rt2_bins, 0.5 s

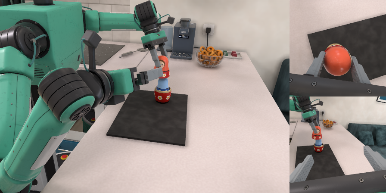R 484 -406 1130, 44 89 -14, 87 -38 31, 110. L 528 -3 1035, 37 -21 -90, -49 -87 0, 54. Camera 561 -927 1336, -10 89 -45, 99 12 2

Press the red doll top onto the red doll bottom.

0 128 128 128 128 128 128 0 136 124 91 128 128 128 154
